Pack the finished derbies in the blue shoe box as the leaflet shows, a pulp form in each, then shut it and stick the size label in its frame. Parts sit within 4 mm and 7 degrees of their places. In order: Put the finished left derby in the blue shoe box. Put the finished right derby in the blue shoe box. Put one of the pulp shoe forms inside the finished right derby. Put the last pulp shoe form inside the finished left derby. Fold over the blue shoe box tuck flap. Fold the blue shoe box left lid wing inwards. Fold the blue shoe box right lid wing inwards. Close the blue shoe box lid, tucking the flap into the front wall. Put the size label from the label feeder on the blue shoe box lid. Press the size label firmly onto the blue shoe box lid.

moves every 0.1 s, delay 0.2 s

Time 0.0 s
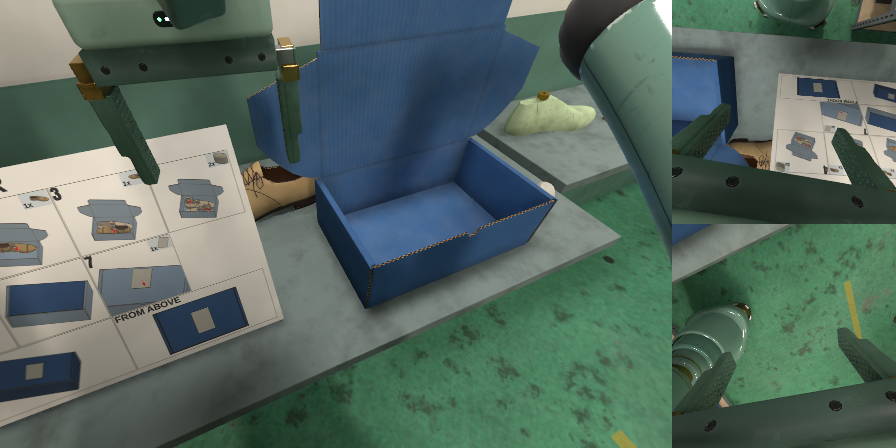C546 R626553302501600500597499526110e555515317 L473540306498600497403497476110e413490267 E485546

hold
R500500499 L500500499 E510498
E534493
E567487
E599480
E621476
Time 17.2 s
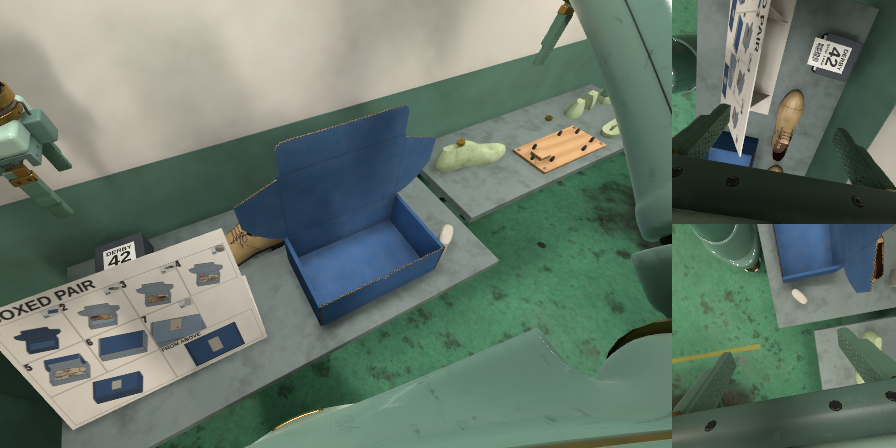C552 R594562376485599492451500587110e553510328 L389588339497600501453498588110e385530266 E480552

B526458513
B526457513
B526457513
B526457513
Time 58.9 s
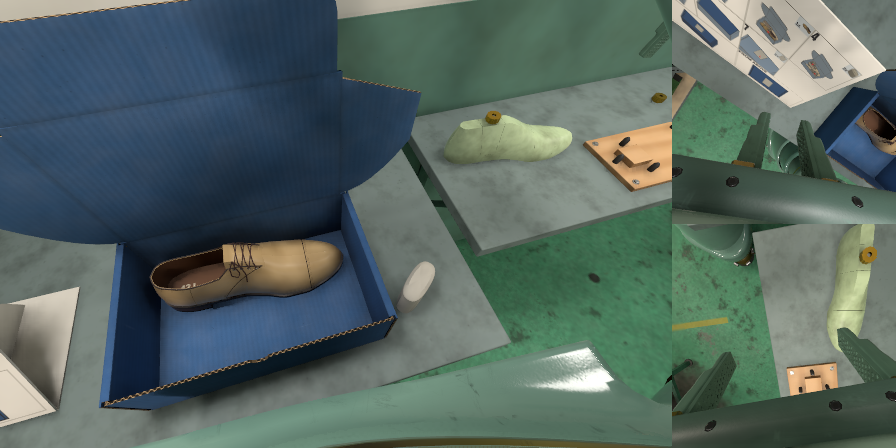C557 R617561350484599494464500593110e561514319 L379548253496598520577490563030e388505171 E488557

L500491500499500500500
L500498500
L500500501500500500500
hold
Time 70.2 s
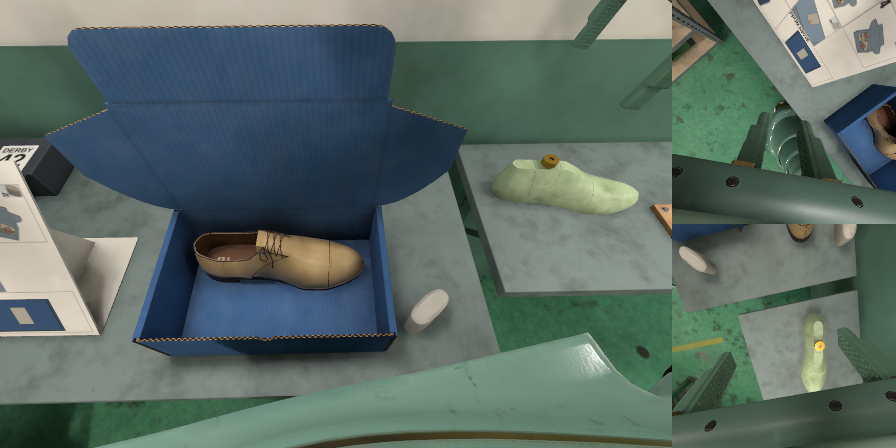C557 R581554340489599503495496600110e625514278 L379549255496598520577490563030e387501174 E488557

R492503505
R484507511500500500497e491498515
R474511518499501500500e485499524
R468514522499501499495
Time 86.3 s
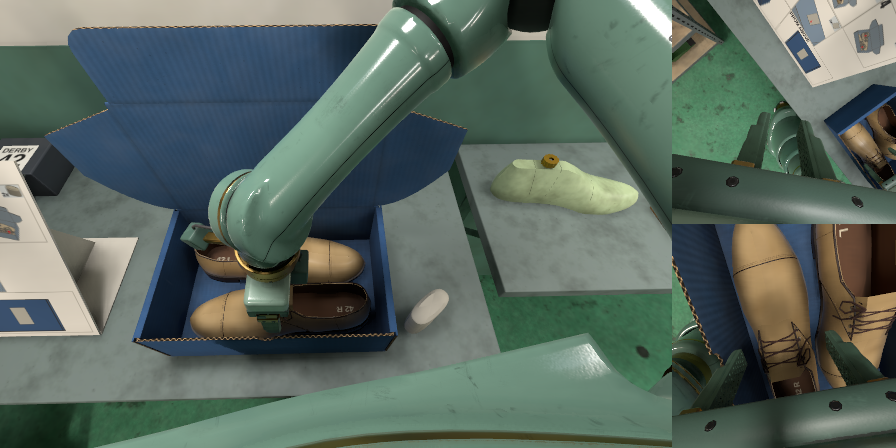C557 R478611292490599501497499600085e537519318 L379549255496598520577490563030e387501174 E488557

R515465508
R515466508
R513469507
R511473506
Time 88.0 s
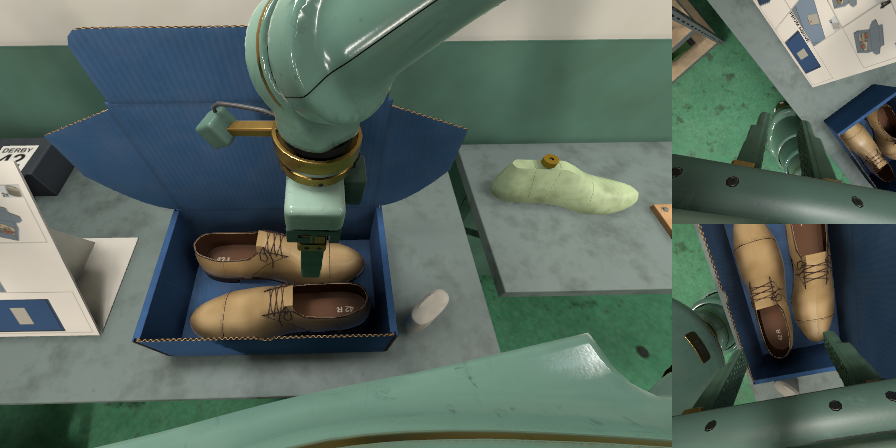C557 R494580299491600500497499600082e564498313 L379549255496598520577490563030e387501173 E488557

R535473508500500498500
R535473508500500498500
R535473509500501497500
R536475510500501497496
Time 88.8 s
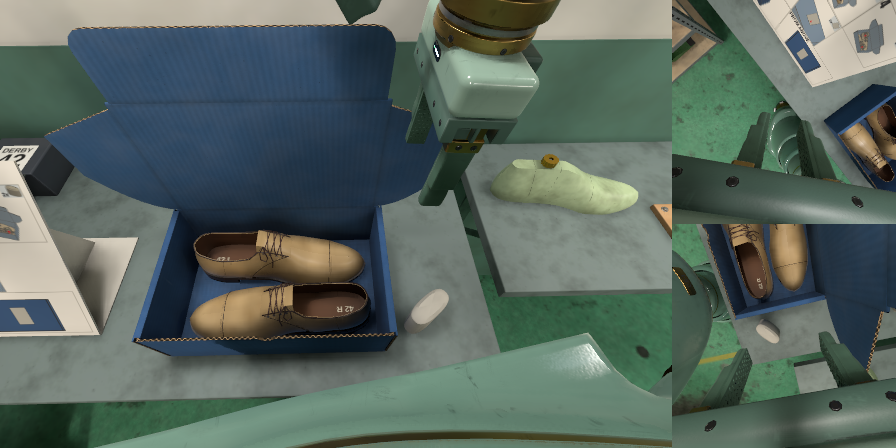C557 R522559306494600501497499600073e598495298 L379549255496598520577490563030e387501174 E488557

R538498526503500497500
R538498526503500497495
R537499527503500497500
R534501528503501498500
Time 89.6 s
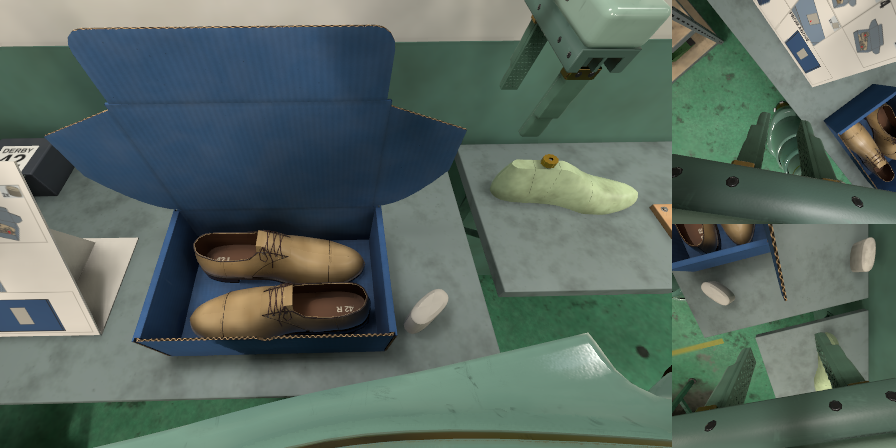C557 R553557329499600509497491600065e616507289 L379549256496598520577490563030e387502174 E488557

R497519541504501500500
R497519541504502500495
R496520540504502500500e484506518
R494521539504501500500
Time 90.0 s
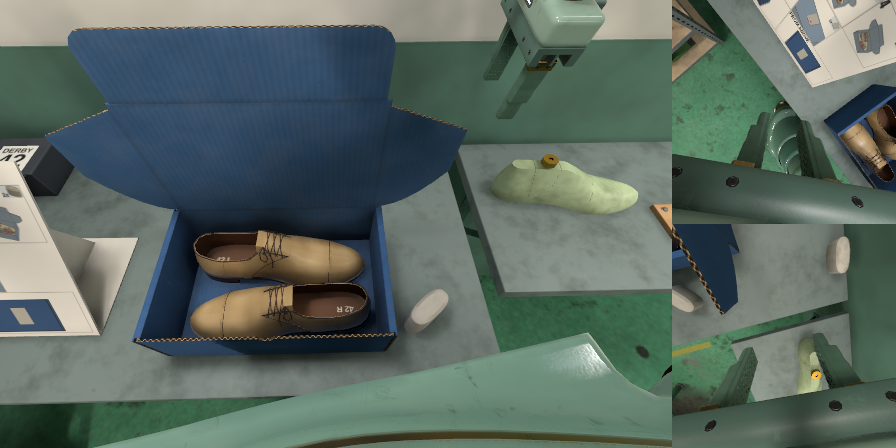C557 R554564343500599512498488599061e612511295 L379549255496598520577490563030e387501173 E488557

R491525535504501500500
R489529530
R487533526
R486535524501500501503
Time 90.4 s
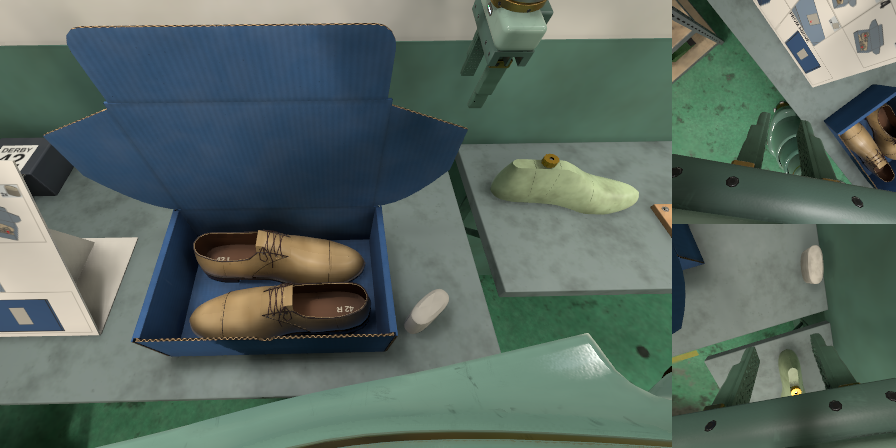C557 R551573361500599516500484599056e605514303 L379549255496598520577490563030e387501173 E488557

R485536522
R485537522501501500495
R484537522e474518517
R484536522 Le499500500
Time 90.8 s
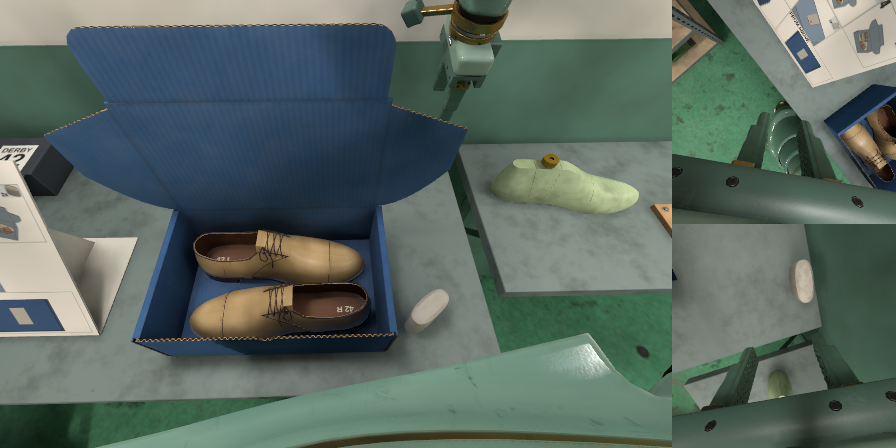C557 R546588371500599517501483599059e596521311 L379549255496598520577490563030e387501173 E488557

R486533521
R488526518
R491524512
R493516509
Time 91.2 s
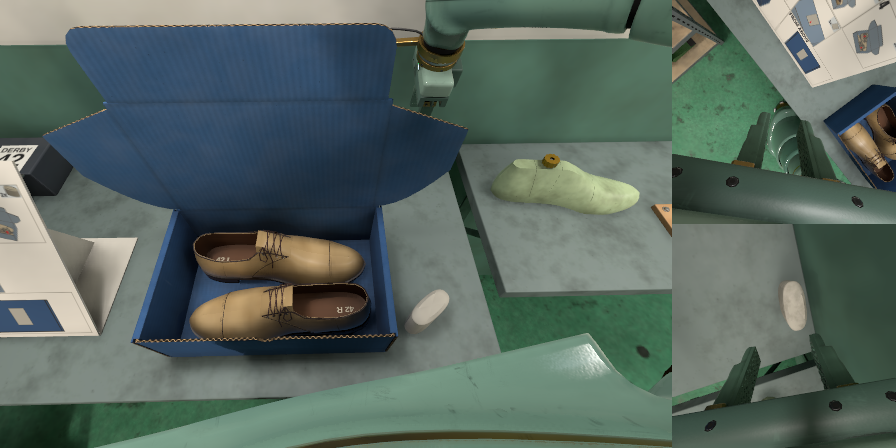C557 R540602380500599517502483599055e585528317 L379549255496598520577490564030e387501173 E488557

R497509505
hold
hold
hold
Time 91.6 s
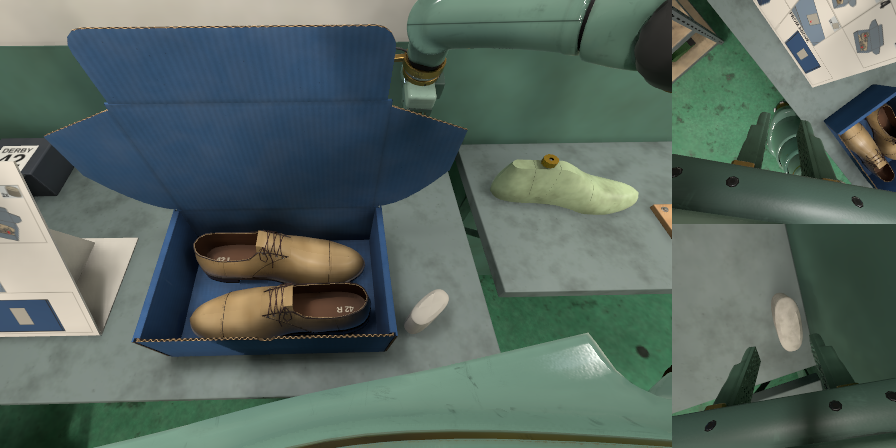C557 R537610384500599517502483599055e579534320 L379549255496598520577490563030e387502173 E488557

R499504501500501500503
R498509502
R498514503501500500495
R498516504
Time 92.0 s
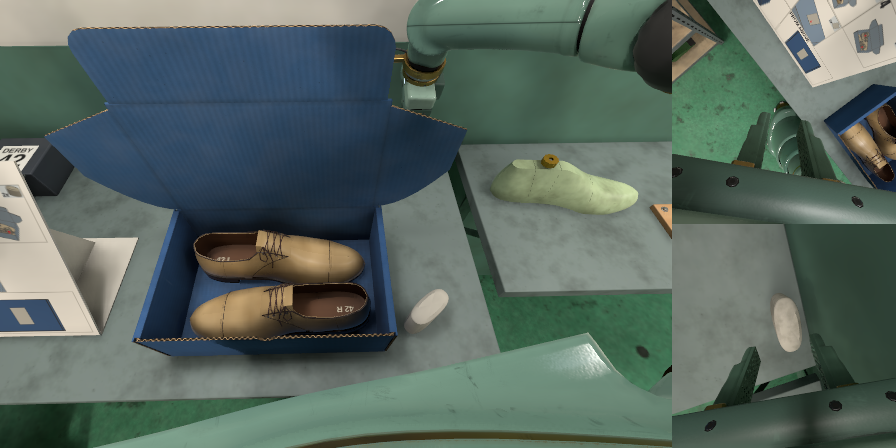C557 R537610385500598517502483598057e579534320 L379549255496598520577490563030e387502174 E488557

R498519504501500500495
R497519504
R498517503
R498513503
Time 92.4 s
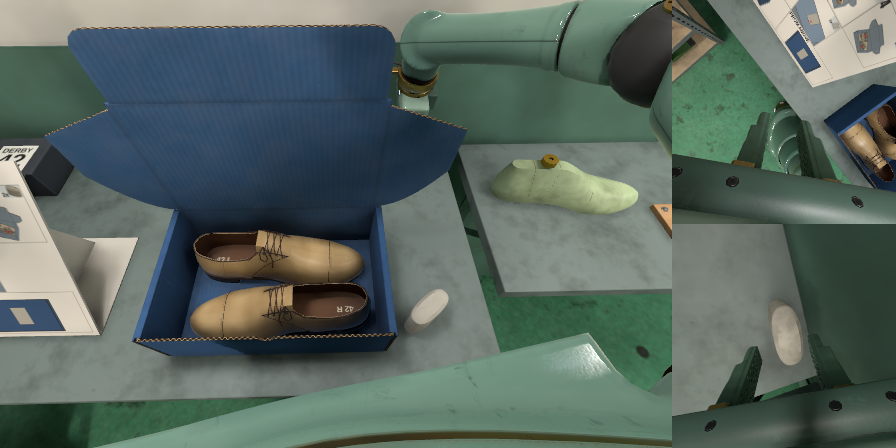C557 R536617386500598518502482598051e576539321 L379549255496598520577490563030e387502174 E488557

R498510502
R499507501
R499504501
hold
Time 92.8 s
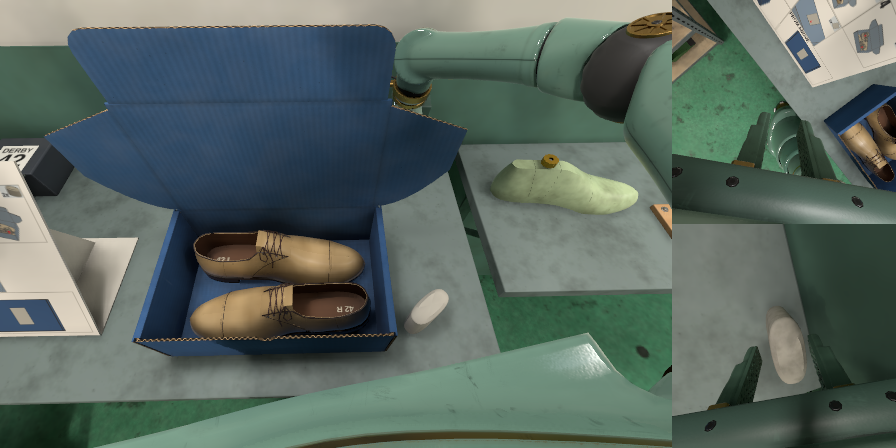C557 R535623387500598518502482598051e573543321 L379549255496598520577490563030e387502173 E488557

hold
R500499499500500500496
hold
R501500500500500500496
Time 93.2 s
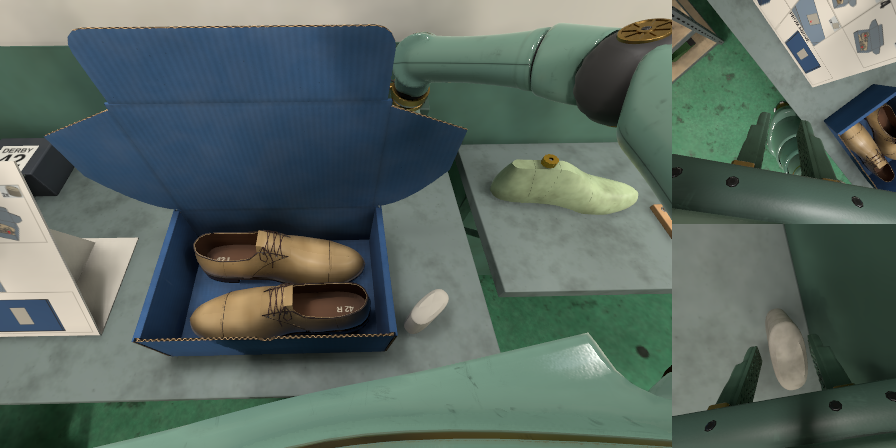C557 R535625388500598519502481598051e572544321 L379549255496598520577490563030e387502174 E488557

hold
R500499500500500500496
hold
R500499499500500500496
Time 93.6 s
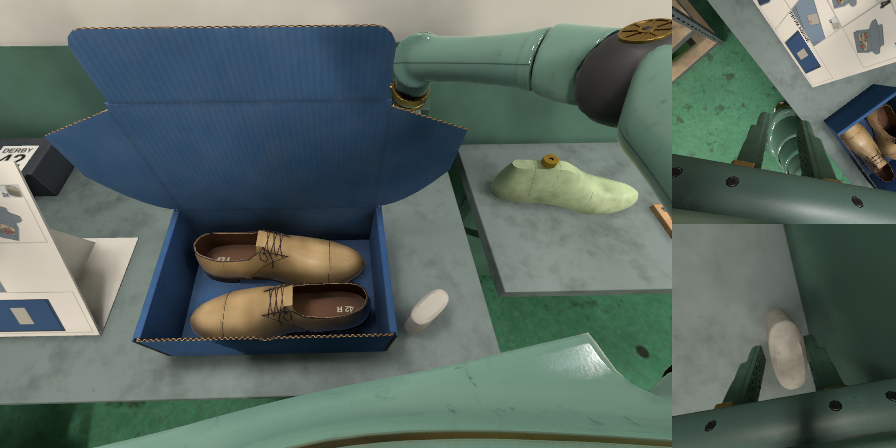C557 R535625388500598519502481598043e572544321 L379549255496598520577490563030e387502174 E488557

R500500499
R500500500500500500496
hold
R500500500500500501496
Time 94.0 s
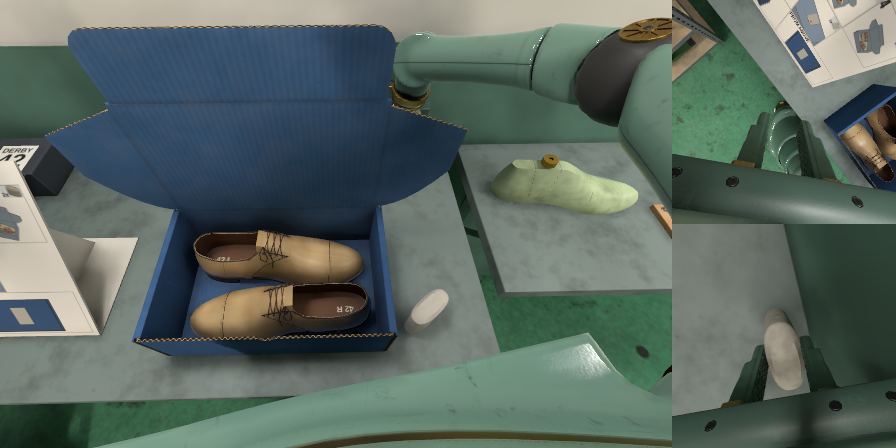C557 R535625388501598518502482598035e572544321 L379549255496598520577490563030e387502174 E488557

hold
R500500499500500500496
hold
hold
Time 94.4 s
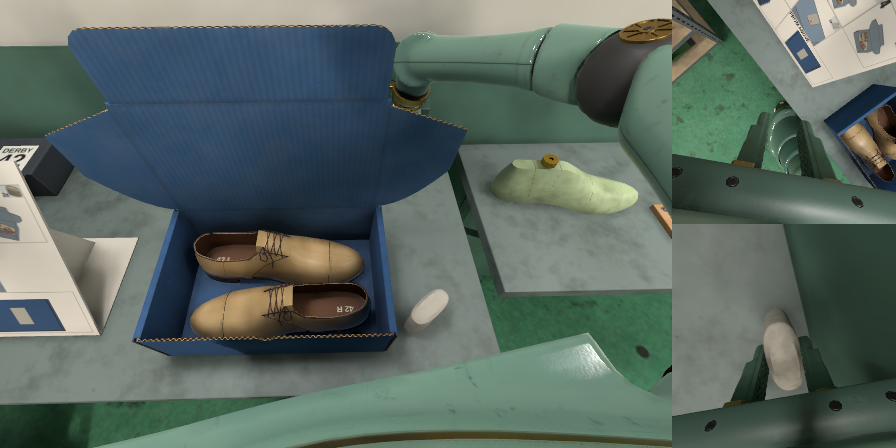C557 R535624388500598518502482598032e572544321 L379549255496598520577490563030e387502174 E488557

hold
R501496499500500500505
R502490498
R502484497
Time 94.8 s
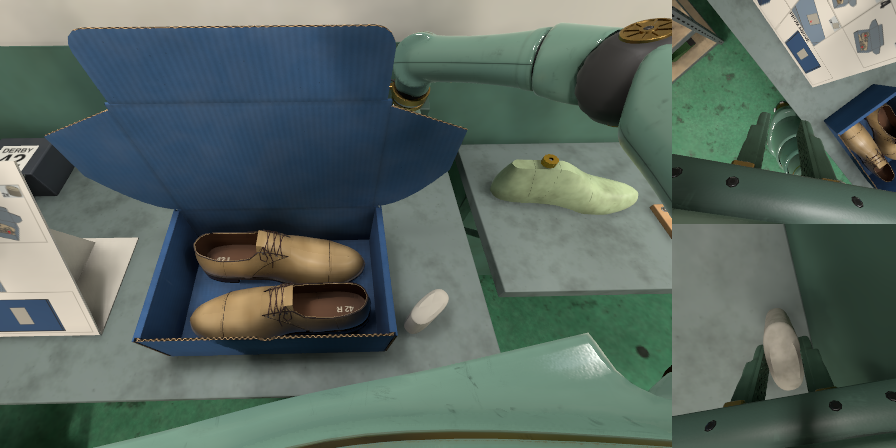C557 R535624388500598518502482598032e572544321 L379549255496598520577490563030e387502174 E488557

R503481496
R503480496
R502480496
R502481497
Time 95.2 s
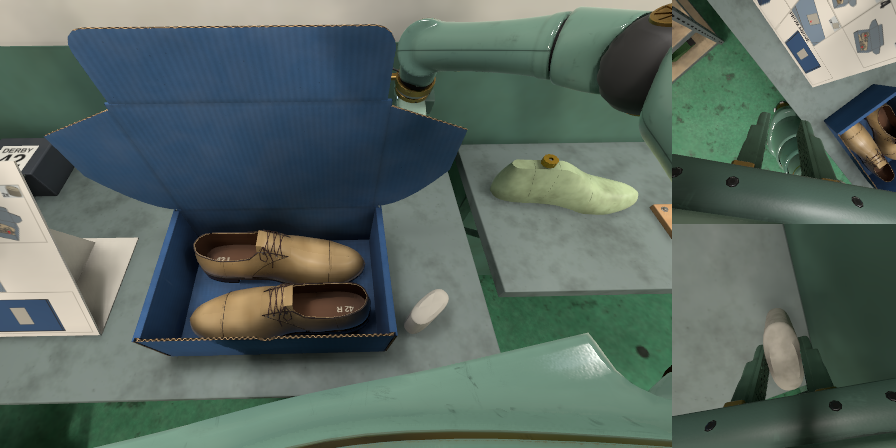C557 R536618386500598519502481598032e576540321 L379549255496598520577490563030e387502174 E488557

R502484497
R502488498
R501491498
hold
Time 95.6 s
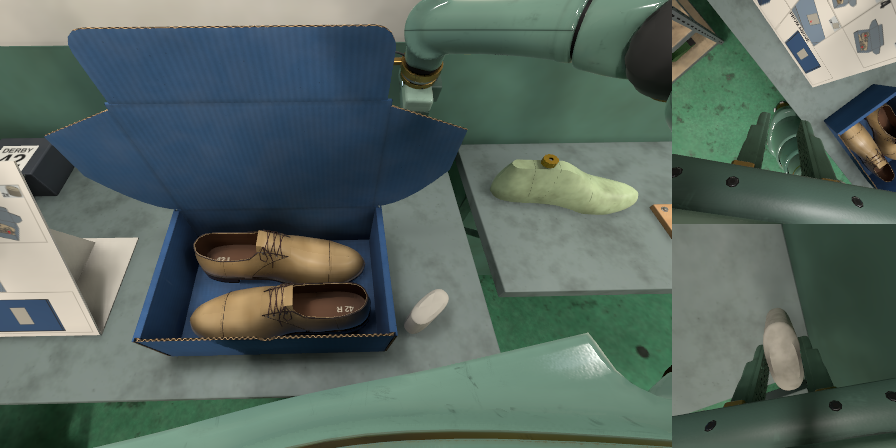C557 R536611385500598519502481598032e579536320 L379549255496598520577490563030e387502174 E488557

hold
hold
R504491495
R508482490e514484495
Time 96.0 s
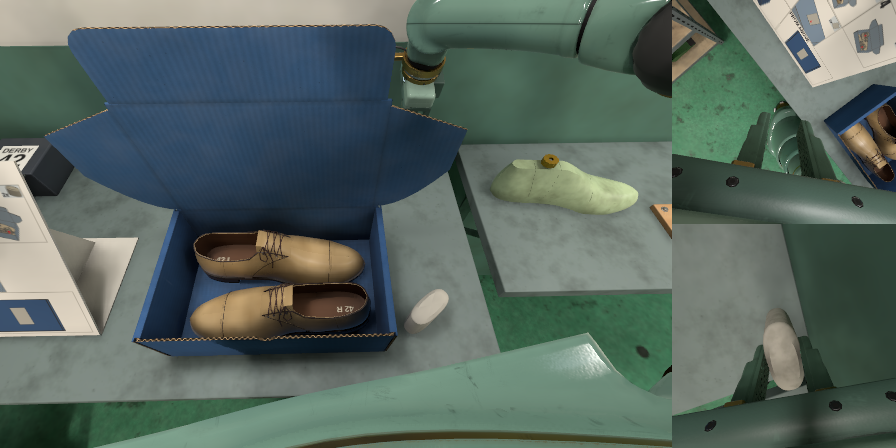C557 R537609385500598518502482598032e580535320 L379549255496598520577490563030e387502174 E488557

R513472484
R515467480499500500500
R517464478498499500500
R517464478
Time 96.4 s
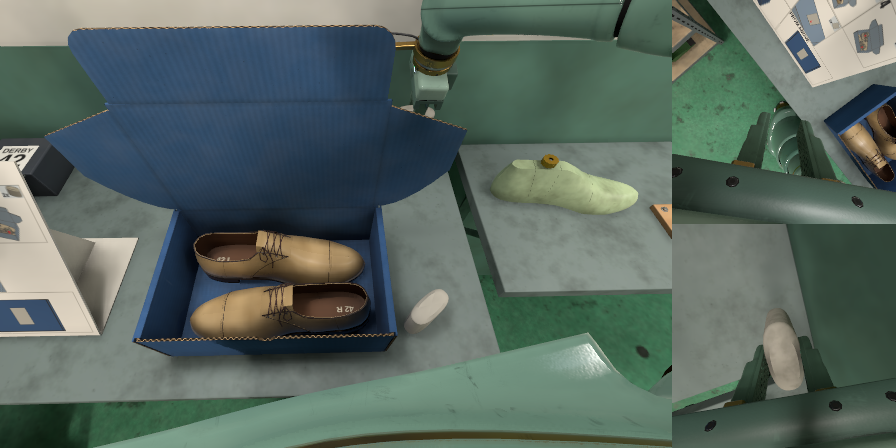C557 R540601380500598519502481598032e585529318 L379550256496598520577490563030e387502174 E488557

R517464478498500500500
R517464478498500499500
R517464478498499499500
R517464478
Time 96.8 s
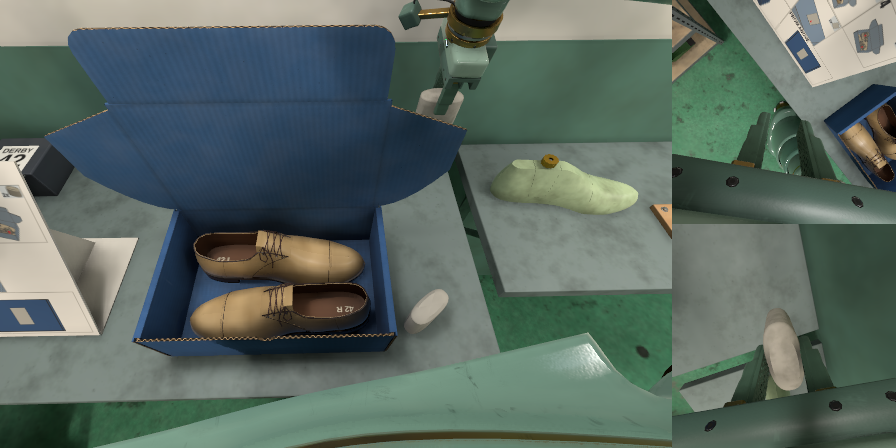C557 R546587372500598518502482598032e597521311 L379550256496598520577490563030e387502174 E488557

R515466476498500500500
R512469472497499500500e516484481
R509474467
R506477462497499499500
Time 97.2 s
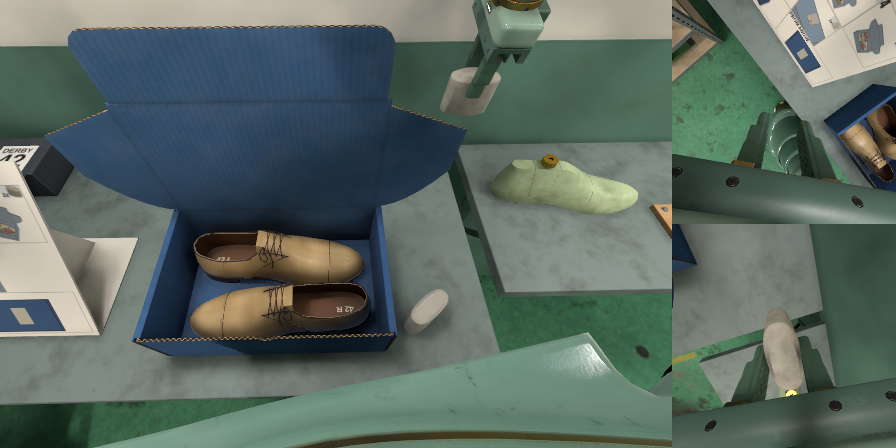C557 R553571361500599516501484599032e605515303 L379549256496598520577490563030e387502174 E488557

R505479458497499499500
R504480457497499500500
R504480458497499500500
R504481459497499499500
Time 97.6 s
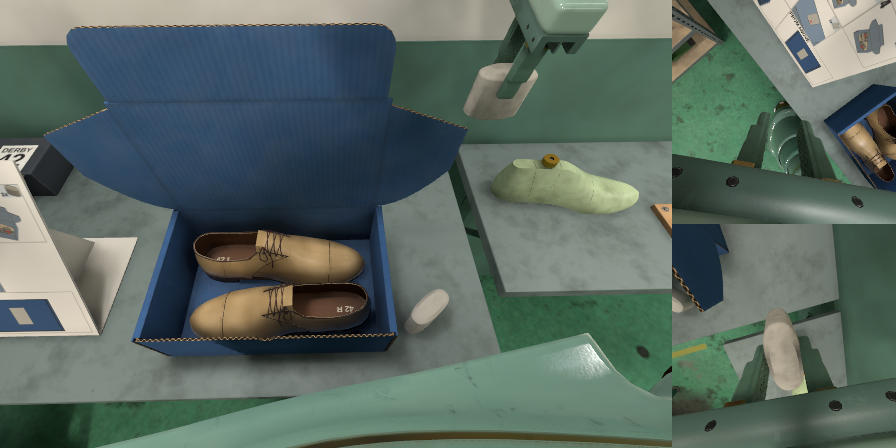C557 R556561345500599514499486599032e612510295 L379549255496598520577490563030e387501173 E488557

R498485461497499499500
R489491464497499500500
R478500468496499500500
R469506471496500500500
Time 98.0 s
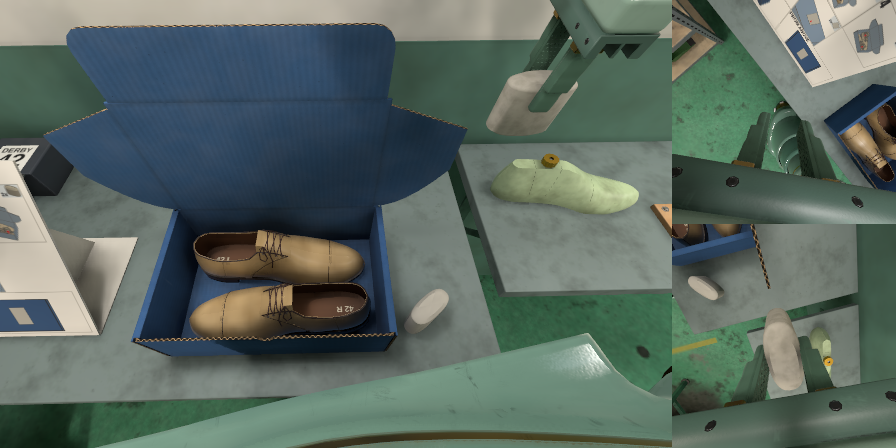C557 R556554329500599511497489599032e618508287 L379549255496598520577490563030e387501174 E488557

R464509473496500500500
R463509474496500500500e475480515
R463509474
R463510473497500501500
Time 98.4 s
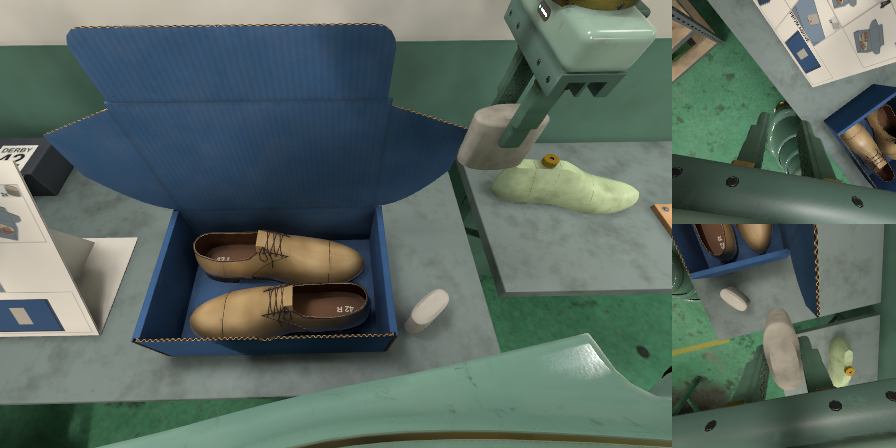C557 R543557317501600506497494600032e612502290 L379549255496598520577490563030e387501173 E488557

R464513475497500501500
R465517478497500501500
R467522481
R468527483
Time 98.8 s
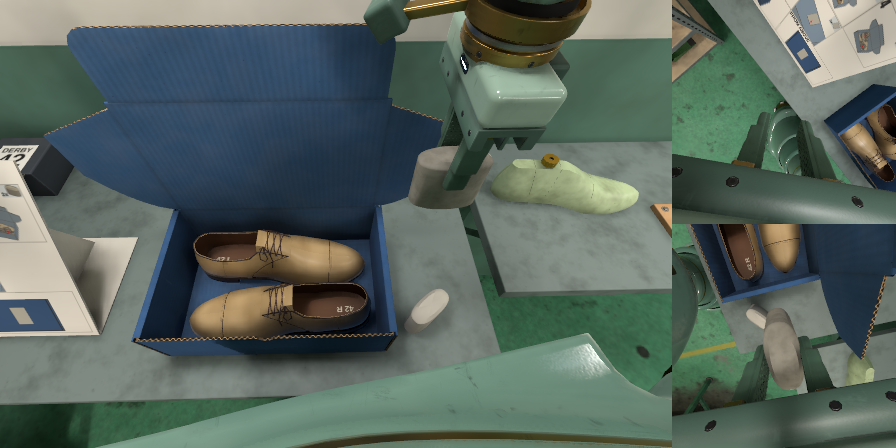C557 R528562306501600503497497600032e599495297 L379549255496598520577490563030e387501174 E488557

R469530484
R469531484
R470530485
R471531486
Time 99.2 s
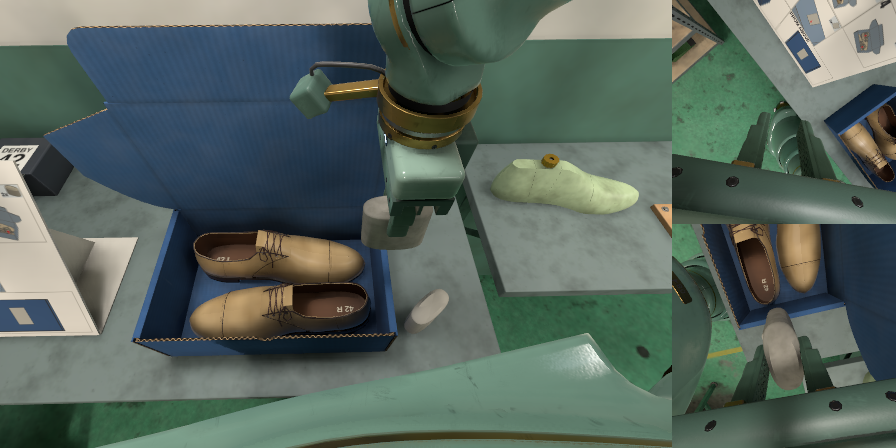C557 R515574299501600502497498600032e583494306 L379549255496598520577490563030e387501173 E488557

R475534488
R480537490
R487536493
R492533496
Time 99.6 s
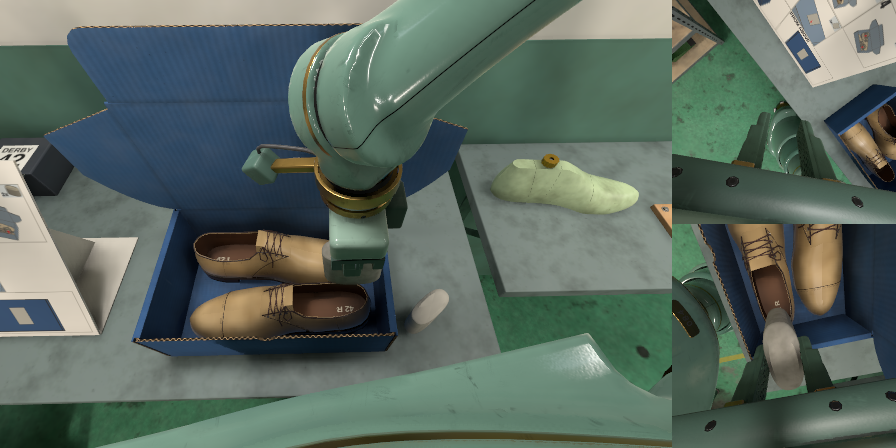C557 R504587294501600501497499600031e565499313 L379549255496598520577490563030e387501174 E488557

R496526498
R498518498
R499509499
R499503499
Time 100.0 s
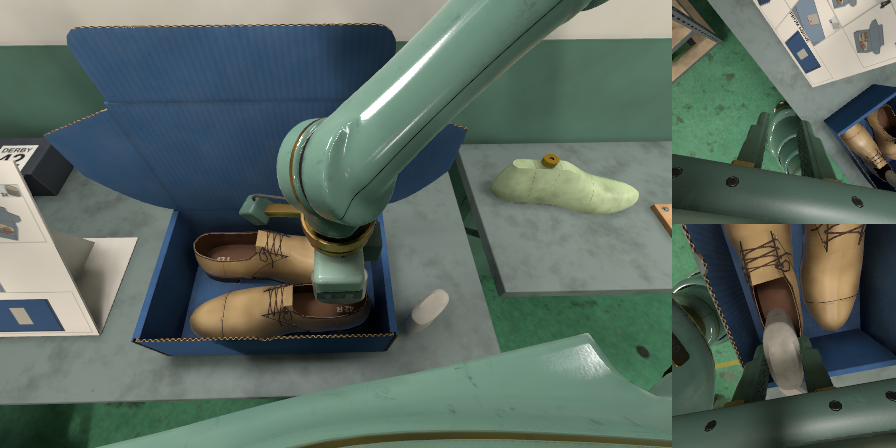C557 R501600292501600501497499600031e556507317 L379549255496598520577490563030e387501173 E488557

hold
hold
R500503500501499501500
R499507500503499501500
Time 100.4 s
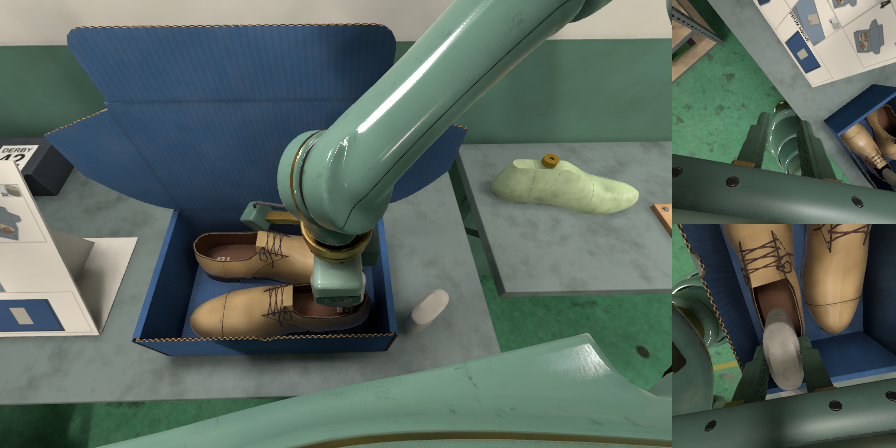C557 R500602292500600501497499600031e554509318 L379549255496598520577490563030e387501173 E488557

R498511500504499501500
R498514500504498501500
R498515500
R499515500
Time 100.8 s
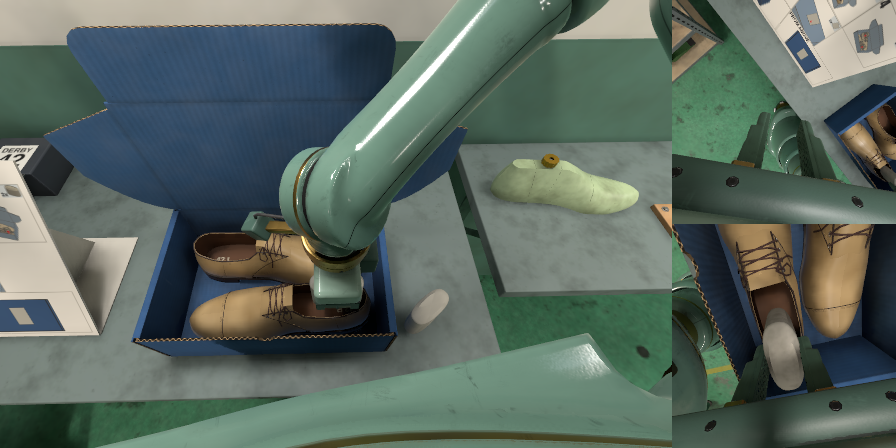C557 R500605292499600505496494600031e552510318 L379549255496598520577490563030e387501173 E488557

R500516500
R501515499
R501514499
R500512500
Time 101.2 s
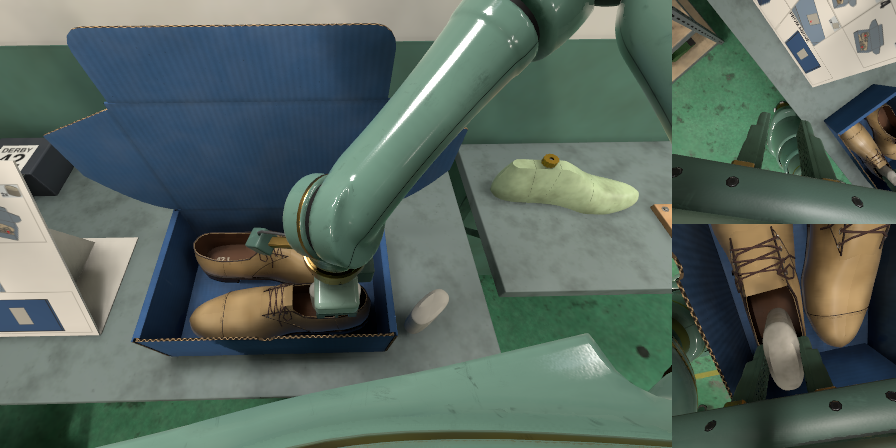C557 R499612292499600507495493600031e550516320 L379549255496598520577490563030e387501173 E488557

R500509500
R501506500
hold
hold
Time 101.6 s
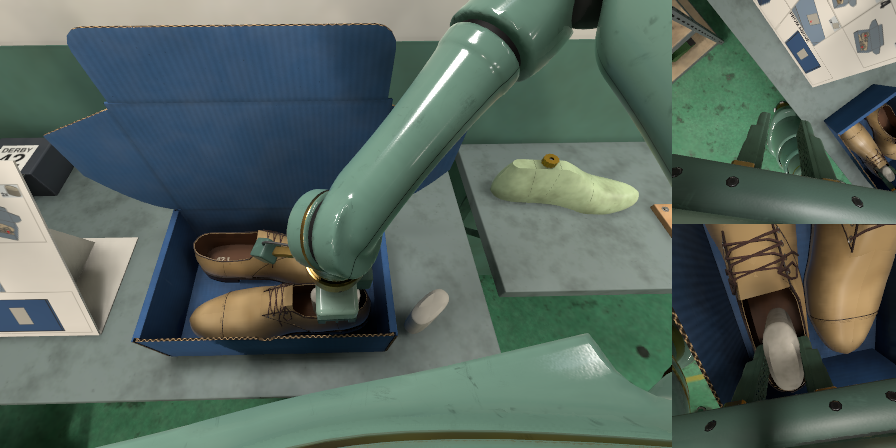C557 R499617292499600507495493600031e548520321 L379549255496598520577490563030e387501173 E488557

R500501500500500500500
hold
hold
R500502500
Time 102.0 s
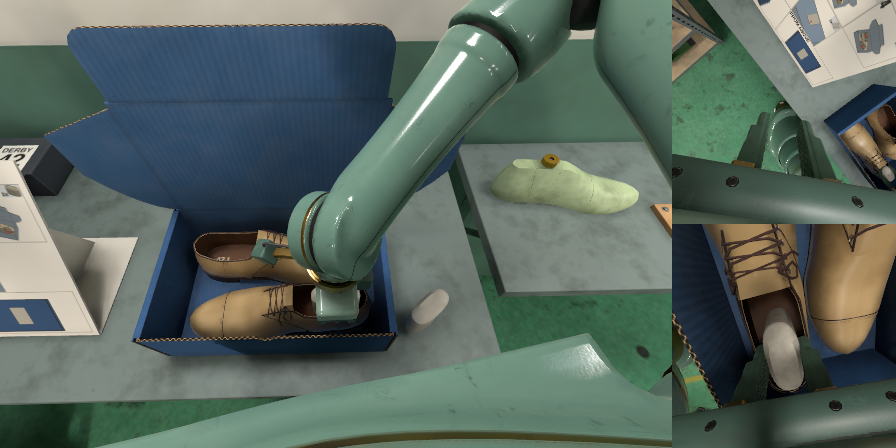C557 R499617292499600507495493600031e548520321 L379549255496598520577490563030e387501174 E488557

R500503501
hold
R500503501499500500515
R500503501499500500511
hold
R500502500499500501500
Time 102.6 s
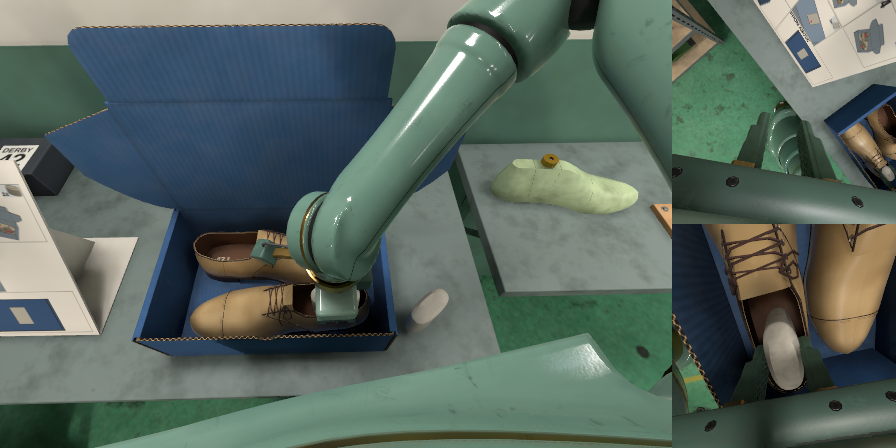C557 R499617293499600508495492600032e548520321 L379549255496598520577490563030e387501174 E488557

hold
hold
hold
hold
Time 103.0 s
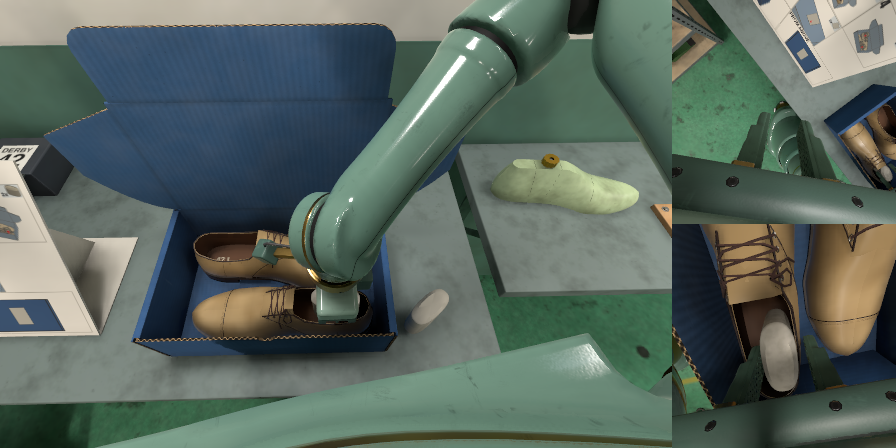C557 R499618293498600507495493600042e548521321 L379549255496598520577490563030e387501173 E488557

R500492499
R500483499500500500506
R501474500
R503468501
R507466501499501499500
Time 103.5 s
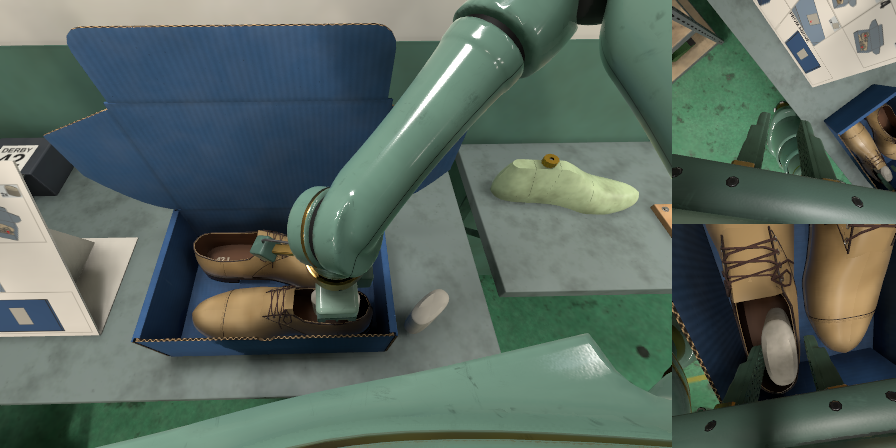C557 R499614292498600507495493600049e549518320 L379549255496598520577490563030e387501173 E488557

R510467501
R510470501499501499500
R510474502498501499504
R508481501
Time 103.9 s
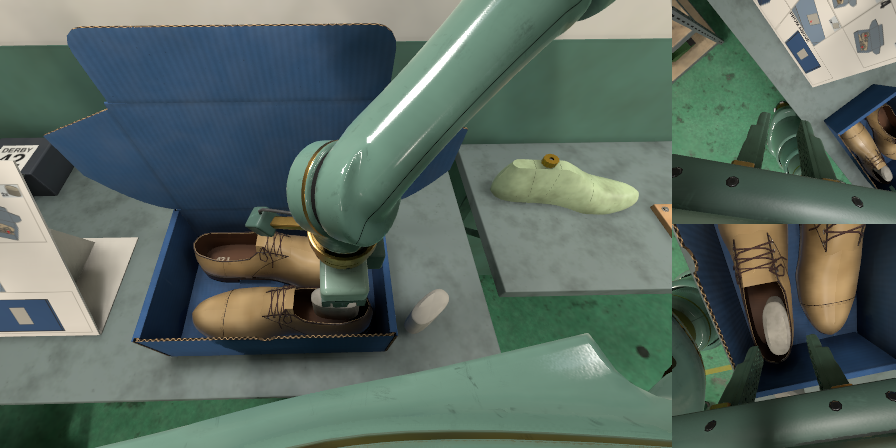C557 R502601293499600506496494600048e555507317 L379549255496598520577490563030e387501173 E488557

R505487501
R503493500500500499500
hold
hold
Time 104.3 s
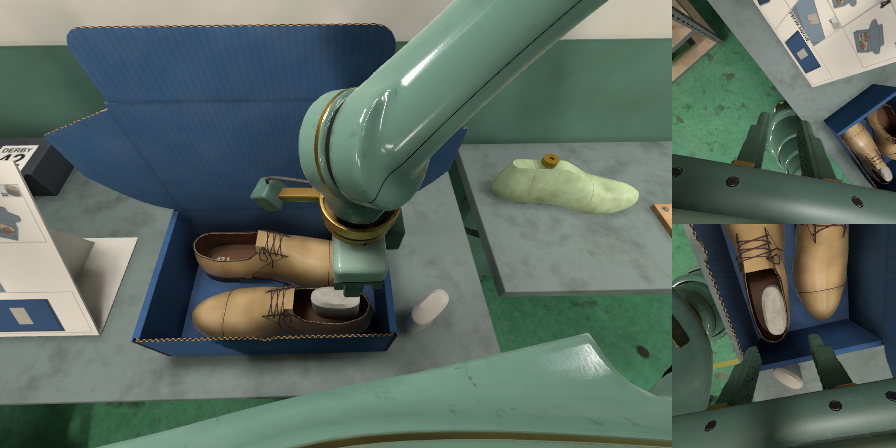C557 R505592293499600505497495600052e562501314 L379549255496598520577490563030e387501173 E488557

hold
R500500500
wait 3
R499504499499501500503
R497510499499501500497
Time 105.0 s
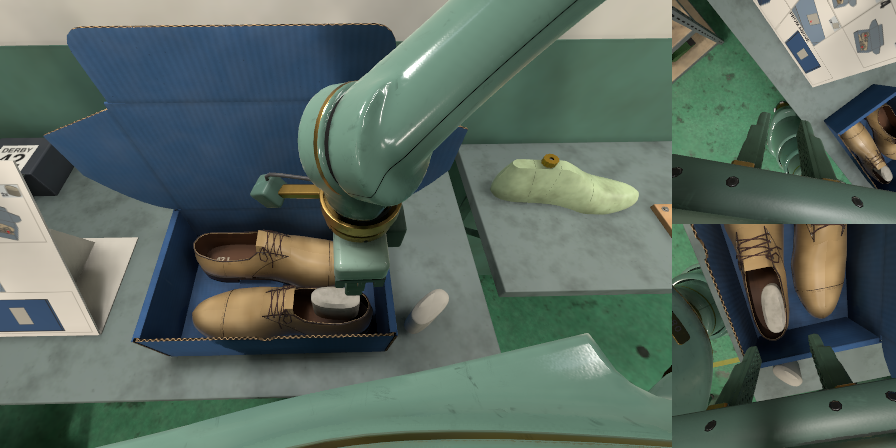C557 R505591294500600505496495600052e562500314 L379549255496598520577490563030e387501173 E488557

R496515498
R495518498499501500500
R494519497
R494519497499501500497
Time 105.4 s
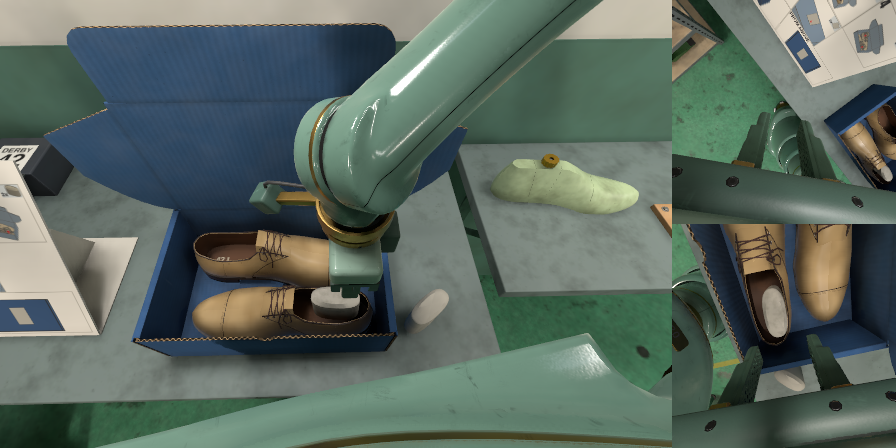C557 R504595293500600504497496600049e559503316 L379549255496598520577490563030e387501173 E488557

R495520497498501500500
R495520498
R496520498499500500500
R498519498
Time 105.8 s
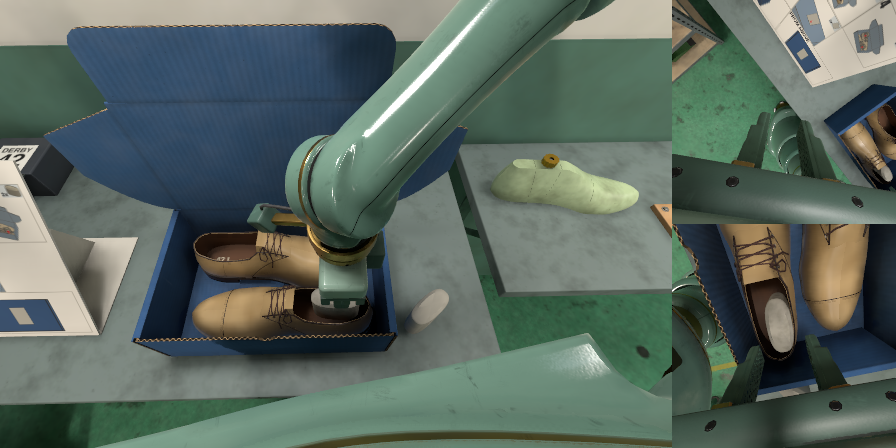C557 R502604292501600501499499600046e554509318 L379549255496598520577490563030e387501174 E488557

R499518499
R500516499500500500503
R500512500
R500508500500500500495
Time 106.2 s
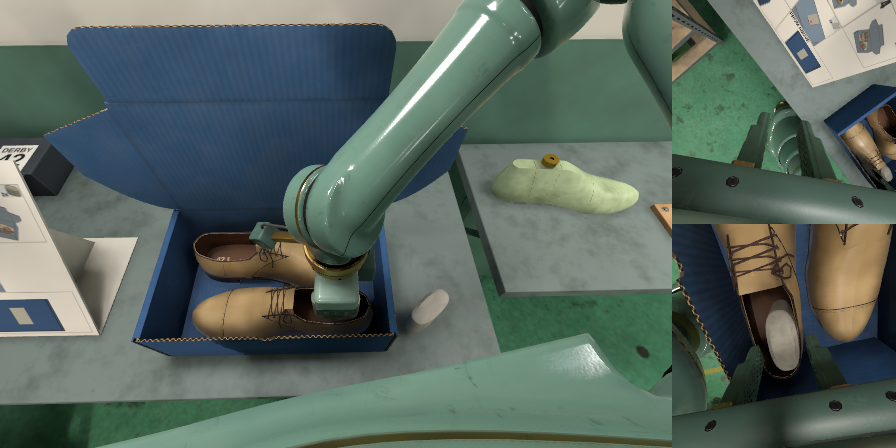C557 R500611291501600500499500600046e551516320 L379549255496598520577490563030e387501173 E488557

hold
hold
hold
R500500500500500500492
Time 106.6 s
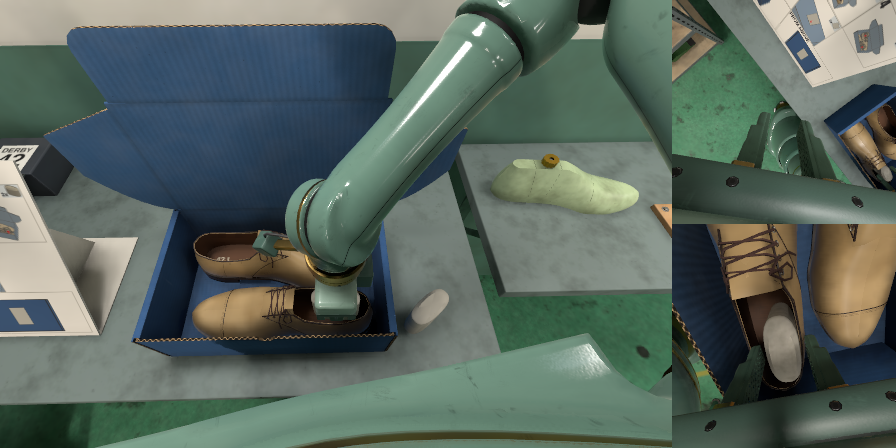C557 R500616291501600500499500600044e549519321 L379549255496598520577490563030e387501173 E488557

hold
R501500499500500500492
hold
R500499500500500500492
